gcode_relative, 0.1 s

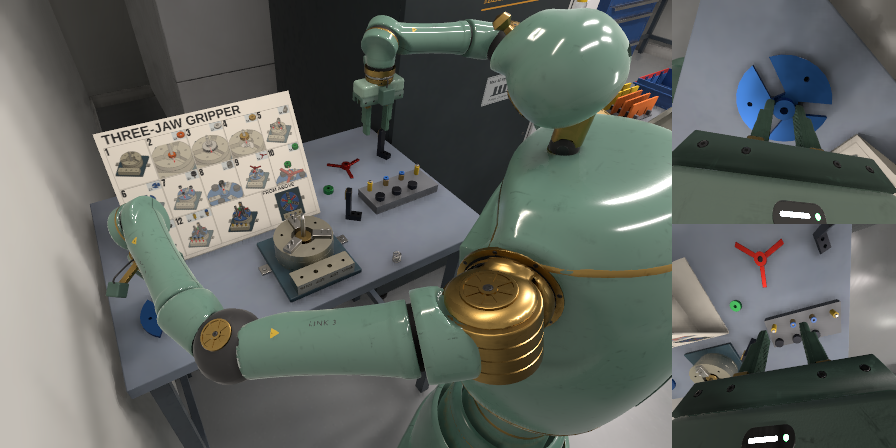R 520 -258 173, 0 0 -100, -48 -88 0, 43. L 628 325 21, -1 1 -100, 100 -5 -1, 27. Base. Camera 77 567 685, 42 -62 -67, -83 -56 0

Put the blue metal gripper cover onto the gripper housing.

T2 G91 G1 X0.0 Y0.0 Z4.0 A0.0 B0.0 C0.0 S1.4
